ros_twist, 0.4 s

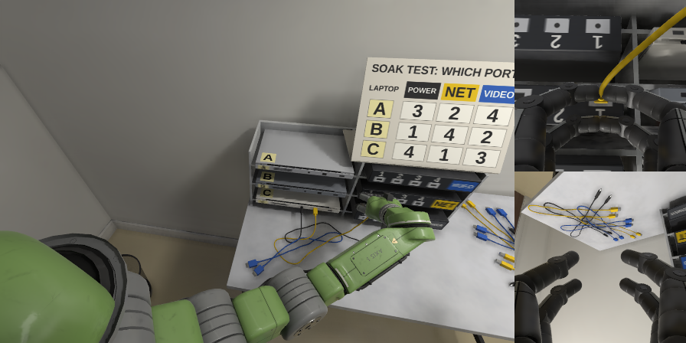R 499 -520 1110, 70 -26 -66, 34 94 0, 45, tips 18 -30 146, 18 31 146, -18 31 146, -18 -31 147. L 721 -102 948, 80 21 -56, -25 97 0, 0, tips 19 8 129, 18 -7 130, -18 -5 129, -18 5 129. Base. Head 25 41. Camera 111 32 1516, 68 32 -66, 42 -91 0

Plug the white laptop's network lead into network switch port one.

right_twist: {linear: {x: -0.001, y: 0.000, z: 0.000}, angular: {x: 0.00, y: 0.00, z: 0.00}}
right_gripper: {position: 0.045}
right_thumb: {thumb_x: 0.000, thumb_y: 0.000, thumb_z: 0.000}
right_index: {index_x: 0.000, index_y: 0.000, index_z: 0.000}
right_middle: {middle_x: 0.000, middle_y: 0.000, middle_z: 0.000}
right_ring: {ring_x: 0.000, ring_y: 0.000, ring_z: 0.000}
left_twist: {linear: {x: 0.019, y: 0.007, z: 0.002}, angular: {x: 0.00, y: 0.00, z: 0.00}}
left_gripper: {position: 0.000}
left_thumb: {thumb_x: 0.000, thumb_y: 0.011, thumb_z: 0.010}
left_index: {index_x: 0.000, index_y: -0.014, index_z: 0.016}
left_middle: {middle_x: 0.000, middle_y: -0.014, middle_z: 0.016}
left_ring: {ring_x: 0.000, ring_y: 0.015, ring_z: 0.016}
cmd_vel: {linear: {x: -0.001, y: 0.000}, angular: {z: -0.002}}
head: {pan: 0.00, tilt: 0.00}
